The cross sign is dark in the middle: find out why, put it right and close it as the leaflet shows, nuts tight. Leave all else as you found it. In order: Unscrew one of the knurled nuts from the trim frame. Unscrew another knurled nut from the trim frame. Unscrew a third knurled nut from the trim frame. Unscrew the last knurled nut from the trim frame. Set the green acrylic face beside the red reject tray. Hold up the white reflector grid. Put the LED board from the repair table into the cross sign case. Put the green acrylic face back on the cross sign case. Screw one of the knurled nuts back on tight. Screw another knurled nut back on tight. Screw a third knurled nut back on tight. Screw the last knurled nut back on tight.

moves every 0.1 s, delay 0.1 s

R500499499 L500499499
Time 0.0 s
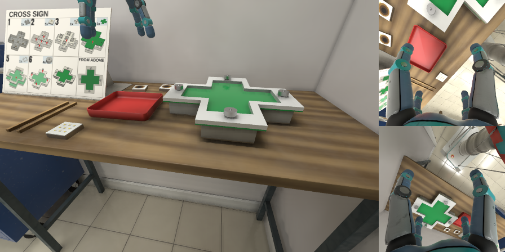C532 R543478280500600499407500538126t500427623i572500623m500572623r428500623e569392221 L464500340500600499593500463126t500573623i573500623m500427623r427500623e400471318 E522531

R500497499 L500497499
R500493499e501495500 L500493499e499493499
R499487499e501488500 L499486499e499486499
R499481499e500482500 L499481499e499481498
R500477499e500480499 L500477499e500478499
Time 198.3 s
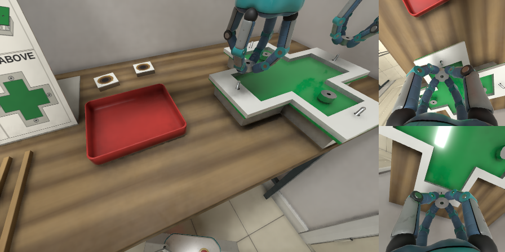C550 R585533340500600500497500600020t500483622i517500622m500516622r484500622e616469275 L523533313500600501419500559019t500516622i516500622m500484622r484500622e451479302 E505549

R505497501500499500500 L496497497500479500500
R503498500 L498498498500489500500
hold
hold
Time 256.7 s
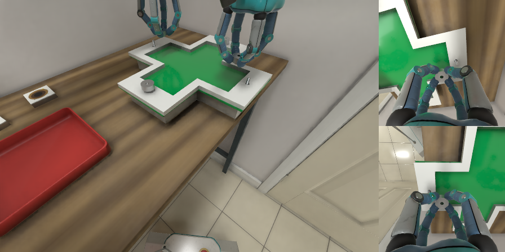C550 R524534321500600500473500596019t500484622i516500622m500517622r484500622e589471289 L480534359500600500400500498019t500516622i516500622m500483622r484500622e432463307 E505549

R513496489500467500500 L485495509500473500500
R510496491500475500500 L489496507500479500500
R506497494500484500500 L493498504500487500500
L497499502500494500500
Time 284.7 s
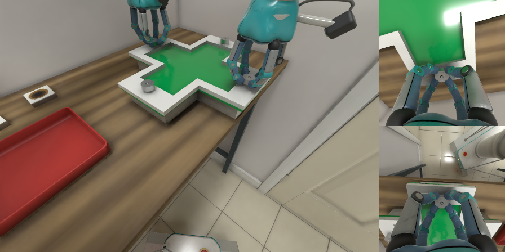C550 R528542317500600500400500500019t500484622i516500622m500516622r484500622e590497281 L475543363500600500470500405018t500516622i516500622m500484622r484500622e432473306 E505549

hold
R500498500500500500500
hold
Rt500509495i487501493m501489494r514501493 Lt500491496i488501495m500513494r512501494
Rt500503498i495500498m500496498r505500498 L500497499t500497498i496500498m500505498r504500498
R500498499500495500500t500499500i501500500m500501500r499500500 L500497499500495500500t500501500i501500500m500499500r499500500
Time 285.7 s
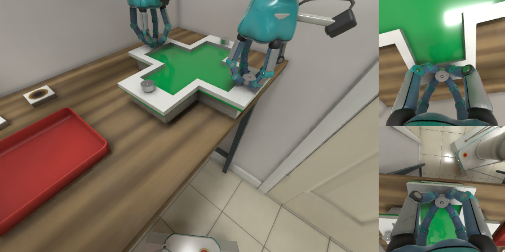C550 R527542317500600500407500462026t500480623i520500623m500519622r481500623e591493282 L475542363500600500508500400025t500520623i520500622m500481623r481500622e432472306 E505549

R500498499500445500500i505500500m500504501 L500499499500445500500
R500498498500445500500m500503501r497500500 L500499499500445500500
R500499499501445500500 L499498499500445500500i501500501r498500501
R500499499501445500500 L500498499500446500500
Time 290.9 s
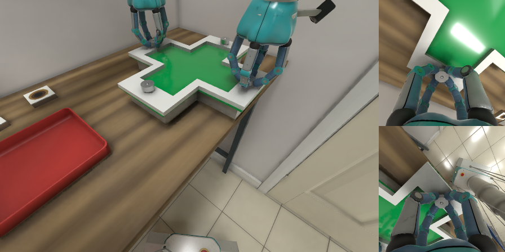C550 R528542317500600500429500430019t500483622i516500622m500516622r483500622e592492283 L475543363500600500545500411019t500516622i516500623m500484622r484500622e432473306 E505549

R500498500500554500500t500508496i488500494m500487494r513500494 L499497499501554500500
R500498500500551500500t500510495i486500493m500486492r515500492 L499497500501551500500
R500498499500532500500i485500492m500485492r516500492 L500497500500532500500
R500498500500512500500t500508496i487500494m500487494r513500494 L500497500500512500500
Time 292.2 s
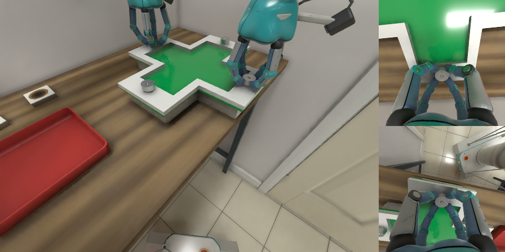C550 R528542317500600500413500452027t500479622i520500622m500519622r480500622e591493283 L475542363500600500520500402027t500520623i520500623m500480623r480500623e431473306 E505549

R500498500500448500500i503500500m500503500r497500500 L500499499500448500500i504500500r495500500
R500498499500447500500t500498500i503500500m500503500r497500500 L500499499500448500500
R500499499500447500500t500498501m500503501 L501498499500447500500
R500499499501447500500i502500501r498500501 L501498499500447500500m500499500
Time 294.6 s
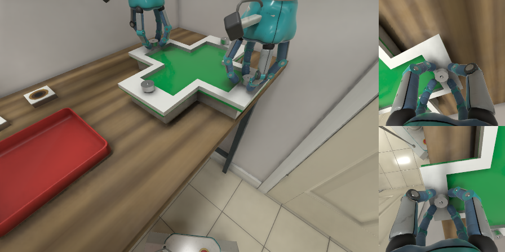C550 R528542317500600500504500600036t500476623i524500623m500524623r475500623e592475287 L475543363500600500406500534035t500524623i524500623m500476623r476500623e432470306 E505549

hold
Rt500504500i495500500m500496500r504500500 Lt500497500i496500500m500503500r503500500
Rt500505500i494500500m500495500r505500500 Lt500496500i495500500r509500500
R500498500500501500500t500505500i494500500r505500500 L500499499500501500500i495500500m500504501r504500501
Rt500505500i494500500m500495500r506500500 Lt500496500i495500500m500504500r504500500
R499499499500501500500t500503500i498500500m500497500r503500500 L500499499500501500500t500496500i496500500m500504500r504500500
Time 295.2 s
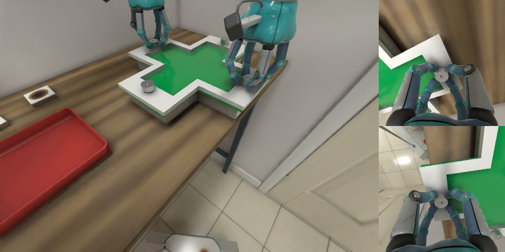C550 R528542317500600500504500600026t500481623i519500624m500520623r480500623e592475287 L475543363500600500406500534028t500521623i520500623m500479623r481500623e432470306 E505549

Rt500504498i494500497m500495498r506500497 L500498499500501500500t500496500i497500500m500505500
R500499499500505500500t500508496i489500494m500490495r512500494 L500498499500505500500t500499500i497500499m500503499r503500499
R500499499500523500500t500511494i484500491m500485492r517500491 L500499499500523500500t500496497i490500495m500509495r509500495
R499498499500542500500t500508496i489500494m500490495r513500494e500508499 L500499499500542500500t500491495i483500491m500515492r516500491
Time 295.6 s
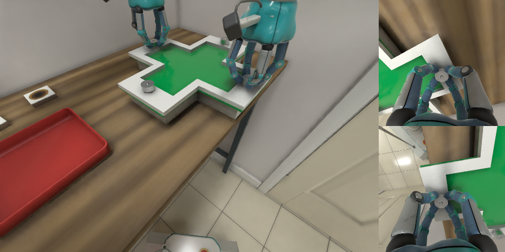C550 R528543317500600500512500599020t500483623i516500622m500516622r482500623e592475287 L475543363500600500409500541022t500518623i517500623m500482623r482500623e432471306 E505549

R499498499500551500500r512500494 L500498499500551500500t500493496i487500493m500512494r513500493
R499498499500553500500t500508496i488500494m500490495r513500493 L499498499501553500500t500494497m500510495r512500494
R499498499500553500500t500509495i486500493m500488494r515500492 L499498499501553500500
R499498499500553500500t500511494i485500492m500486492r517500491 L499497499500553500500i488500494
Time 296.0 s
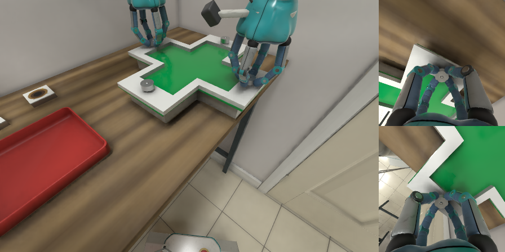C550 R528542317500600500576500565020t500483622i515500622m500516622r483500622e593478287 L475543362500600500461500592019t500516622i516500622m500483622r483500622e431471306 E505549

R499497499500553501500i484500491m500485492r518500491 L500497499500553500500
R499497499500553501500 L500498499500553500500
R499497499500553500500 L499497499500553500500
R499497499500554500500 L499497499501554500500
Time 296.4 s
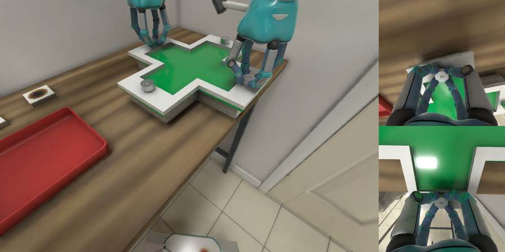C550 R528542317500600500600500492019t500484622i515500622m500516622r483500622e593481286 L475543363500600500538500593019t500516622i516500622m500483622r483500622e432471306 E505549

R498498499500553500500 L499498499501554499500
R498497499500553500500 L499497499500553500500
R498497499500553500500 L499497499500553500500
R498497499500554500500 L499497499500553500500t500493497i487501494m500511495r513501494
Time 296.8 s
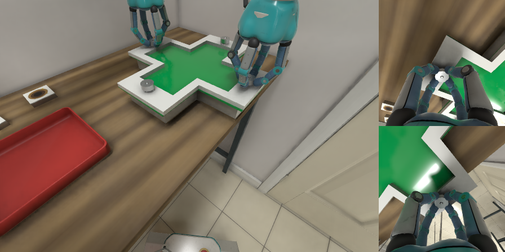C550 R528542317500600500565500424019t500484622i515500622m500516622r483500622e593484285 L475543363500600500592500539019t500517622i516500622m500484622r483500622e431472306 E505549

R498497499500554500500 L499497499500553500500t500494497i488501494m500510495r512501494
R498497500500553500500 L499497499500553500500t500492496i486501493m500512494r514501493
R499497500500553500500 L499497499501554500500t500491495i484501491m500514493r516501492
R499497500501553500500e498513496 L499497499501554500500t500492496i486501492m500512494r514501493
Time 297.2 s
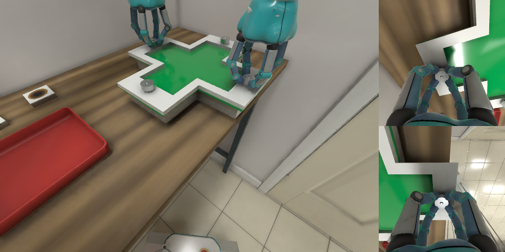C550 R528542317500600499491499400019t500484622i515500622m500516622r483500622e592487284 L475543362500600500592500462019t500517622i516500622m500484622r484500622e431472306 E505549

R499497500501553500500 L499497499500553500500t500491496i484501491m500514493r515501492
R499498500500553500500 L499497499500553500500t500490495i482501490m500515492r517501491
R499498500500554500500 L499497499500553500500i482501490r517501491
R499497500500554500500 L499497500500553500500i482501490r517501491
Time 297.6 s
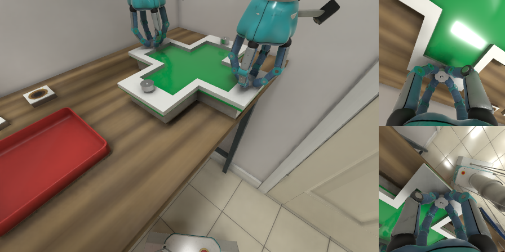C550 R528542317500600500423500436019t500484622i515500622m500516622r483500622e591493282 L475543362500600500538500407019t500516622i516500622m500484622r484500622e431473306 E505549

R500498500500553500500 L499497500500553500500i482501490r516501491
R500498500500549500500 L499497499500550500500
R500498500500532500500t500509496i485500493m500487493r515500492 L499497499500532500500
Rt500511495i484500492m500485492r517500491
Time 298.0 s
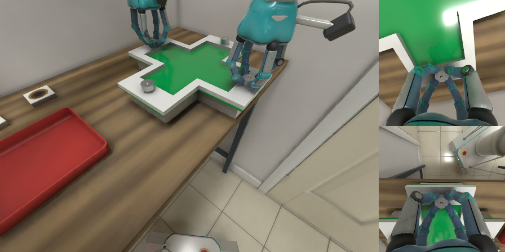C550 R528542317500600500400500503019t500484622i515500622m500516622r483500622e590497281 L475543362500600500466500406019t500516622i516500622m500484622r484500622e431473306 E505549

Ri483500491
Li482501490r516501491
Rt500508496i487500493m500488494r513500493 Lt500493496i486501493m500512494r513501494
Rt500503499i496500498m500496498r505500498 Lt500498499i495500498m500504498r504500498
R500498500501495500500t500499500i501500500m500501500r499500500 L500497499500495500500t500501500i501500500m500499500r499500500
R500498500501477500500t500498500i502500500m500502500r498500500 L500497499500477500500t500502500i502500500m500498500r498500500
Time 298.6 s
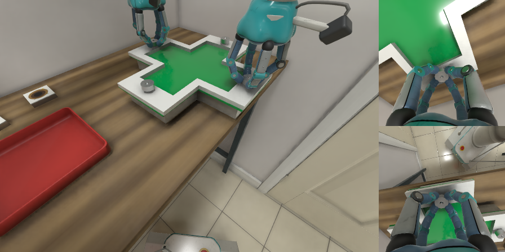C550 R527542317499600500400500507020t500483623i516500622m500516622r483500622e590497281 L475543362500600500463500407020t500517622i517500623m500483622r483500622e431473306 E505549

R500498500501457500500t500497500i503500500m500503500r497500500 L500498499500457500500t500503500i503500500m500497500r497500500
R500498500500447499500t500496500i503500500m500504500r496500500 L500499499500447500500t500504500i503500500m500496500r496500500
R500499499500445499500t500495500i506500500m500505501r495500501 L500499499500446500500i503500500
R500499499500445500500m500504501 L500498499500446500500i503500500r497500500
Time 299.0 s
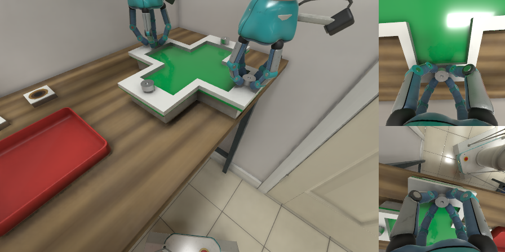C550 R528542317500600500415500448028t500479623i520500623m500520622r479500623e591492283 L475543363500600500524500403028t500521622i520500623m500479622r480500623e431473306 E505549

R500498498500446501500m500503501r497500500 L500498499500446500500t500502500i503500500m500498500r497500500
R499498499501446500500r498500500 L500498499500446500500t500502501m500498501
R499498499501446500500m500502500 L500499499500445500500t500502501i502500500m500498501
R500498499500446500500 L500499499500445500500r498500501
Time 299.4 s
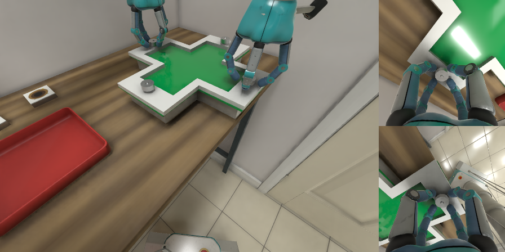C550 R527542317500600500479500402035t500476623i525500623m500523623r476500623e592487284 L475543363500600500586500450033t500523622i523500623m500477623r477500623e431472306 E505549

R500499499500445500500m500501500 L500498499500446500500m500499500
R500499499501445500500 L500498499500446500500t500501500
R500498499501446500500 L500498499500446500500
R500498500500446500500 L500499499500445500500
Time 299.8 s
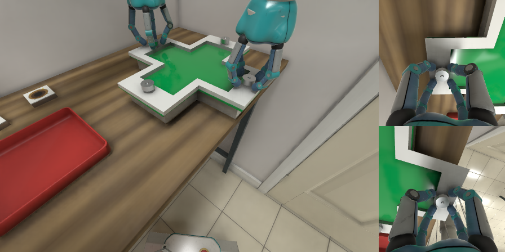C550 R527542317500600500556500417036t500476623i525500623m500525623r476500623e593483285 L475543362500600500596500528035t500524623i524500623m500476623r475500623e431472306 E505549

R500498500500446500500 L500498499500445500500
R500498499501446500500 L500498499500446500500
R500498499501445500500 L500498499500446500500
R500499499500445500500 L500499499500446500500
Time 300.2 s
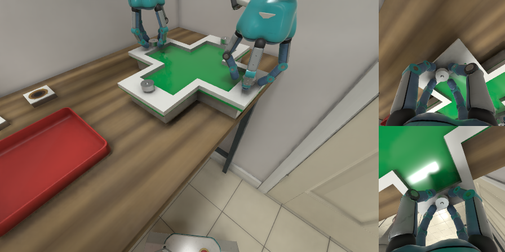C550 R528542317500600501598500482036t500476623i525500623m500525623r476500623e593480286 L475543363500600500547500589036t500525623i524500623m500476623r475500623e431472306 E505549

R499499499500446500500 L500499499500446500500
R500499499500446500500 L500499499500445500500
R500498499501446500500 L500498499500445500500
R500498499501446500500 L500498499500446500500
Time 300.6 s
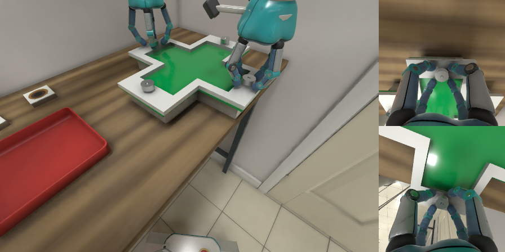C550 R528542317500600500581500559036t500476623i525500623m500525623r476500623e593477287 L475543362500600500468500595036t500525623i524500623m500476623r475500623e431471306 E505549

R500498499500449500500 L500498499499450500500
R500498500500468500500 L500499499499468500500
R500499500500488500500 L500499499500488500500
R500499499
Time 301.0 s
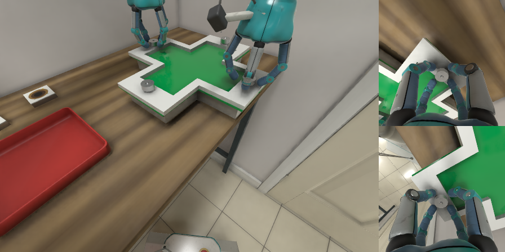C550 R528542317500600500535500594036t500476623i525500623m500525623r476500623e592475287 L475543363500600500421500562036t500525623i524500623m500476623r475500623e432471306 E505549

hold
Rt500503500i496500500m500496500r504500500 Lt500497500i496500500m500504500r505500499
R500499499500501500500t500504500r505500500 L500498499t500496500i495500500r506500499
Rt500504500i496500500m500495500r505500500 L500498499500501500500t500496500m500505500r505500500
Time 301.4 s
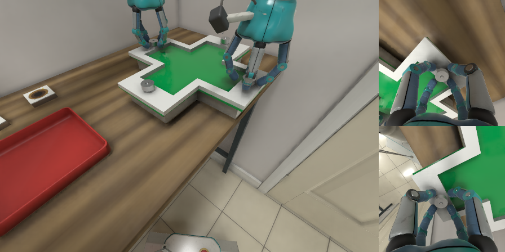C550 R528542317500600500535500594031t500478623i523500623m500522623r478500623e592475287 L475543363500600500421500561031t500522623i522500623m500478623r478500623e432471306 E505549

R500498499500501500500t500504500i495500500m500495500r505500500 Lt500496500i495500500m500505500r505500500
Rt500504500m500495500r503500500 L500498499500501500500t500496500i495500500m500505500r504500500
R499499499501501500500t500504500i495500500m500496500r500500499 Lt500496500
R499499499501505500500t500502499i496500498m500496498r506500497 L500499499500505500500t500498499i495500498m500505498r506500498
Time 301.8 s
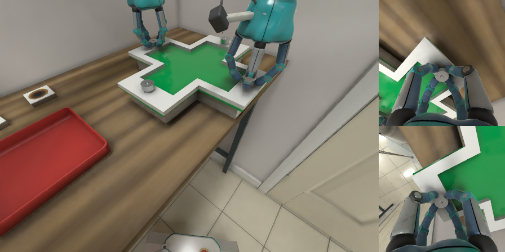C550 R528542317500600500536500593023t500481623i518500623m500518623r480500624e592475287 L475543363500600500422500562023t500518623i518500624m500482624r481500624e432471306 E505549

R500499499500523500500t500507497i490500495m500489495r514500494 L500499499500523500500t500492495i486500492m500514492r515500492
R500499499499542500500t500510494i486500492m500483491r520500491 L500499499500542500500t500486491i478500486m500523486r523500486
R500498499499552500500m500484492 L500498499501552500500t500485492i478500487r523500486
R499498499500554500500m500485492r518500491 L500497499501554500500t500487493
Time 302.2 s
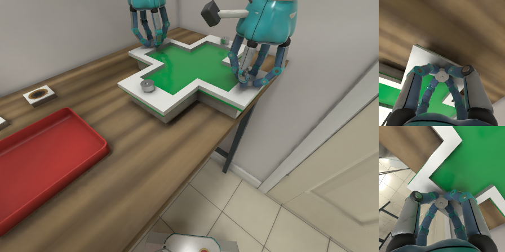C550 R528542317500600500578500563020t500483622i516500622m500517622r482500623e592477287 L475543362500600500463500593019t500517621i516500622m500484622r484500622e432472306 E505549

R499498499500554500500e500510498 L500497499500554500500
R499498499500554500500t500510495i487500493m500484491r518500491 L500497499500554500500
R499498499500554500500t500512494i484500492m500482490r521500489 L500497499500554500500
R499498498500553500500t500513493i482500490m500480488r523500487 L500497499501553499500
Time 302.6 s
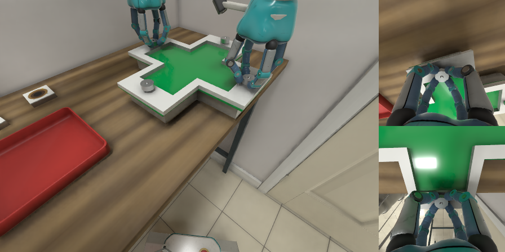C550 R528542317500600500599500488020t500483622i515500621m500516622r482500623e593480286 L475543362500600500541500591019t500517621i516500622m500484622r484500622e432472306 E505549

R498498498500553501500t500514492m500479487r524500486 L500497499501553499500
R498498499500554500500 L500497499500554500500
R498497499500554500500i481500489r523500487 L500497499500554500500
R498497499500554500500 L500497499500554500500
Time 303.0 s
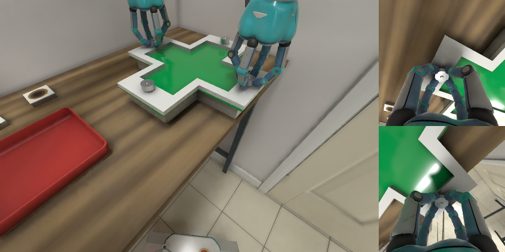C550 R528542317500600499561499421020t500483622i515500621m500516622r483500622e592483285 L475543362500600500594500535019t500517621i516500622m500484622r484500622e432472306 E505549

R498497499501554500500 L500497499501554500500
R498497499501553500500 L500497499501554500500
R498497499500553501500 L499497499500554500500
R498498500500554501500 L500497499500554500500
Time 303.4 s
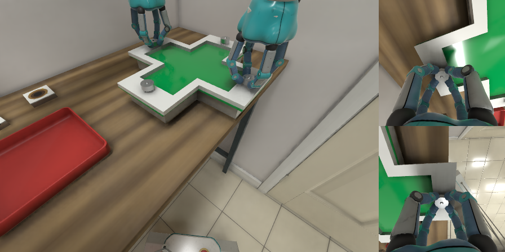C550 R528542317500600500486500401020t500483622i516500621m500516622r483500622e593487284 L475543362500600500590500457019t500517621i516500622m500484622r484500622e431473306 E505549

R498498500500554500500 L500497499500554500500
R499497500500554500500 L499497499500554500500
R499497500500554500500e496514496 L499497499500554500500
R499498500500554500500 L499497499500554500500
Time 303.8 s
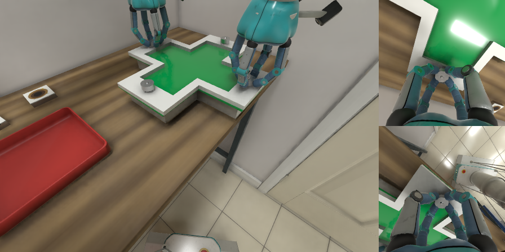C550 R528542317500600500420500440020t500483622i516500621m500516622r483500622e592492283 L475543362500600500532500405019t500517621i516500622m500484622r484500622e431473306 E505549

R499498500500554500500 L499497499500554500500
R499498500500551500500 L499497499500550500500
R499498500500532500500 L499497499500532500500
hold
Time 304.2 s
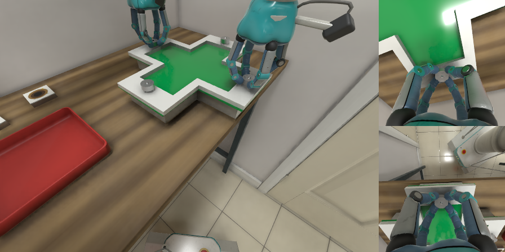C550 R527542317500600500400500502020t500483622i516500621m500516622r482500623e590496281 L475543363500600500468500405020t500517622i517500622m500484622r484500622e431473306 E505549

R500498500
R500498500501501500500
hold
hold
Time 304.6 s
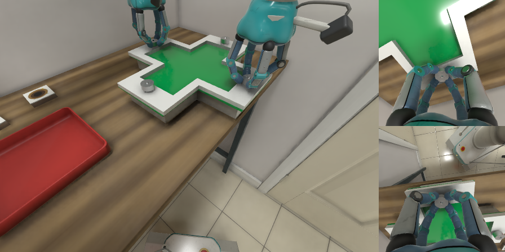C550 R527542317499600500400499505020t500483622i516500621m500516622r483500623e590496281 L475543363500600500466500406020t500517622i517500622m500484622r484500622e431473306 E505549

Rt500511495i485500493m500484491r517500491 Lt500490495i483500491m500516492r516500492
R500498499500496499500t500504499i495500498m500494498r506500498 L500497499500497500500t500497499i494500498m500506498r506500498
R500498499500482499500t500499500i501500500m500501500r499500500 L500498499500482500500t500501500i501500500m500499500r499500500
R500498499500467500500t500498500i502500500m500502500r498500500 L500498499500467500500t500502500i502500500m500498500r498500500
R500499500500459501500t500497499i502500499m500503499r497500499 L500498499500460500500t500503499i502500499m500497499r497500499
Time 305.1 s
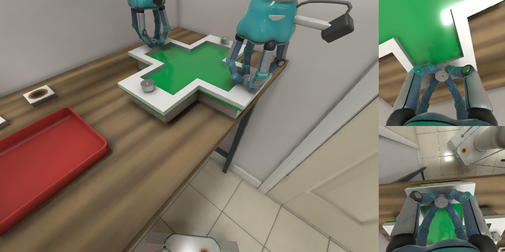C550 R528542317500600500401500487024t500481623i518500622m500518623r481500623e591495282 L475543363500600500483500401023t500519622i519500623m500482623r482500623e432473306 E505549

R500499499500458500500i502500500m500503500r497500500 L500498499500458500500i503500499m500497499r497500499
R500498499501458500500i502500500 L500499499500458500500t500502500i504500500m500496500r496500500
R500498499501458500500i502500500m500503500r497500500 L500499499500458500500t500502501i504500501m500496501r496500501
R500498499500458500500t500499501i503500500m500503500r497500500 L500498499500457500500t500503501r497500501
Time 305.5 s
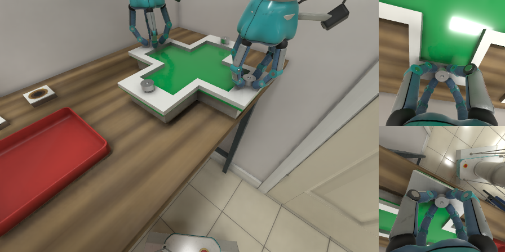C550 R528542317500600500427500431029t500479622i520500622m500520622r479500623e592490283 L475543363500600500544500410029t500521622i522500622m500479622r479500622e432473306 E505549

R500499499500461500500t500498501i503500501m500503501 L500498499500460500500m500498501r498500501
R500499499500475500500t500498501i503500501m500503501 L500498499500475500500t500502501i501500500m500498501
R500498499t500498501 Li501500500r499500500
Lm500499500r499500500
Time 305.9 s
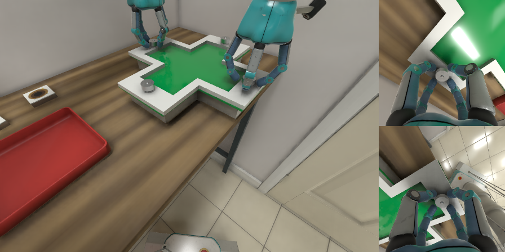C550 R528542317500600500465500406034t500477623i523500623m500524623r476500623e592488284 L475543363500600500579500439035t500524623i524500623m500476623r476500623e432473306 E505549

Ri501500500r499500500 L500499499
Rt500504500i497500500m500496500r503500500 Lt500496500i496500500m500505500r504500500
Rt500505500i496500500m500495500r504500500 Lt500495500i495500500r505500500
Rt500505500 Lt500495500i495500500m500505500r505500500
R500499499500501500500t500505500i496500500m500495500r504500500 L500498499500501500500t500495500i495500500m500506500r505500500
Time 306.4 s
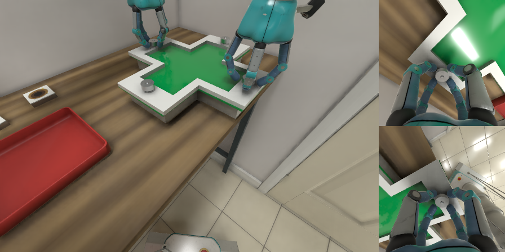C550 R528542317500600500464500407028t500480623i521500623m500521623r478500623e592488284 L475543363500600500579500439028t500521623i521500623m500479623r479500623e432473306 E505549

Rt500504500i496500500m500495500r504500500 Lt500498499i497500499m500503499r502500499
R500499499500501500500t500501500i496500500r504500500 L500498499500501500500t500493497i490500496m500511496r510500496
R500498499500504500500t500504498i495500498m500495498r505500498 L499498499500504500500t500487493i482500490m500518490r518500490
R500498499500520500500t500511494i487500493m500486492r512500493 L500498499501520500500t500484491i477500487m500523486r523500487
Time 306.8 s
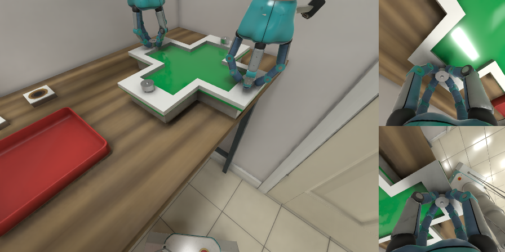C550 R528542317500600500463500407022t500482624i518500623m500518624r482500623e592488284 L475543363500600500578500437020t500517622i517500622m500484623r483500622e432473306 E505549

R500499499500537500500t500516491i480500488m500479487r519500488 L500498499501536500500
R500498499500545500500r518500490 L500497499500545500500t500485492i479500488
R500498499500543500500t500516491i480500488m500479487r519500489 L499497499500544500500m500521487
R500498499500528500500 L500498499500528500500
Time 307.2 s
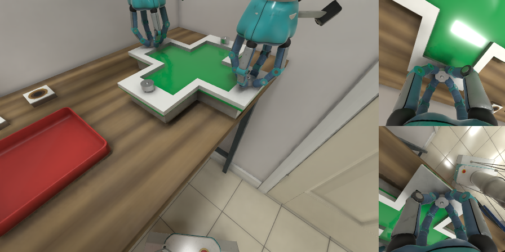C550 R528542317500600500422500438019t500484623i517500622m500516622r484500621e592492283 L475543363500600500537500407019t500517622i516500622m500484622r484500622e431473306 E505549

L499498499500511500500
Rm500478487
hold
Rt500519489i476500485m500474483r523500486 Lt500482489i474500483m500526483r526500484
Rt500526482i467500475m500466473r532500476 Lt500473481i464500470m500536470r536500471
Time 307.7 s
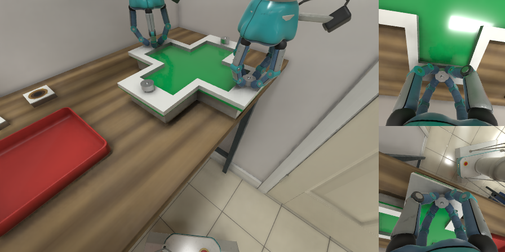C550 R528542317500600500413500451019t500484623i516500622m500516622r484500621e592492283 L475543363500600500522500403019t500517622i516500622m500484622r484500622e432473306 E505549

R499498499i466500473m500465471r533500474 Lt500472480i463500468m500537468r537500469
R496498499m500465472r533500475 L496497499
R492497499t500526482m500465472 L492497499
R486497500 L486497500
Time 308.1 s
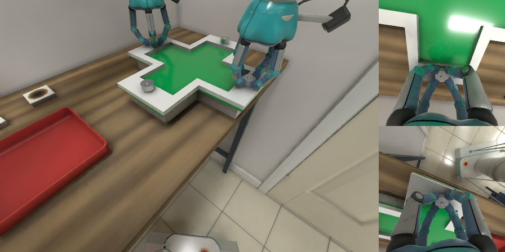C550 R527543317500600500413500451018t500484622i516500622m500516622r485500621e590492283 L474543363500600500522500403018t500516622i516500622m500485622r485500622e430473306 E505549

R481497500 L480497500
R477497501 L476497500
R474497501 L473497500
R471497501 L470497500
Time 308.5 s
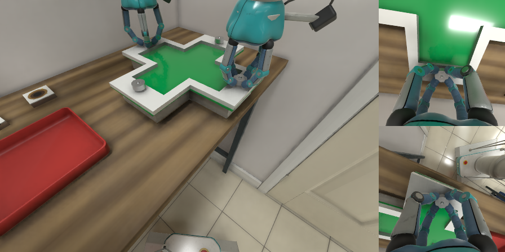C550 R521542317501600500413500451018t500484622i517500622m500516622r485500621e584492285 L468543363501600500522500402018t500516622i516500622m500485622r485500621e424472306 E505549

R470497501 L469497500
R471497501 L470497500
R474497501 L473497500
R477497501 L476497500
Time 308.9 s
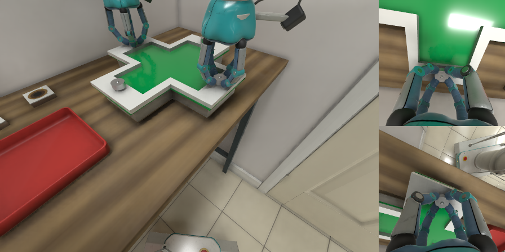C550 R511542318501600500413500451018t500484622i517500622m500516622r485500621e575491287 L458543364501600500522500402018t500516622i516500622m500485622r485500621e416472305 E505549

R478497500 L477497500
R481497500 L480497499
R484497500 L483497499
hold
